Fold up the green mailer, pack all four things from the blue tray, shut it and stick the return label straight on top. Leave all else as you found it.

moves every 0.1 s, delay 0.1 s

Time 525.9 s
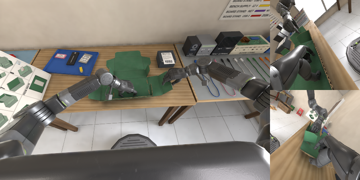C559 R551644345462592498408462495021t515520624i515568625m507544574r490540566l479539559e617581286 L491655332500600502401500489041t514491619i515413621m506457574r490460566l479461559e406604282 E497558

Rt499500500i500496500
Ri500496500
Ri500496500
Ri500496500
Ri500496500
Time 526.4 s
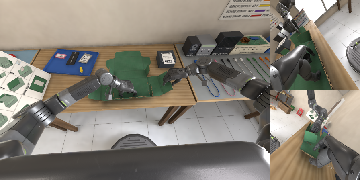C559 R551644345462592497408462495018t515520624i515562625m507544574r490540566l479539559e617581286 L491655332500600502401500489041t514491619i515413621m506457574r490460566l479461559e406604282 E497558

Rt500501500i500496500
Ri500495500
Ri500495500
Ri500495500
Ri500495500
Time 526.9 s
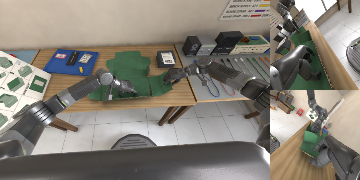C559 R551644345462592497408462495015t515520624i516555626m507544574r490540566l479539559e617581286 L491655332500600502401500489041t514491619i515413621m506457574r490460566l479461559e406604282 E497558

Rt500505499i500498499
Rt501512498i502492496m500500498r500501499l500501499
Rt502519496i503485492m500500497r500500497l501500497
Rt502522494i504483490m500500497l501500497
Ri502490494m500500497r500500497l501501497
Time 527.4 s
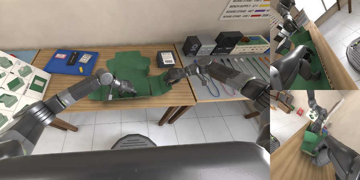C559 R551644345462592498408462495000t515530623i518544621m507544572r490540564l479539557e617581286 L491655332500600502401500489041t514491619i515413621m506457574r490460566l479461559e406604282 E497558

Rt501516495i502488494m500500497r500500497l501501498
Rt501517495i502487494m500500497l500500498
Rt502517495i503486494m500500497r500501497l500500498
Rt502518494i503485493m500500497l500500498 Lt499502501i502488501
Rt502519494i503484492m500500497r500501497l500501498
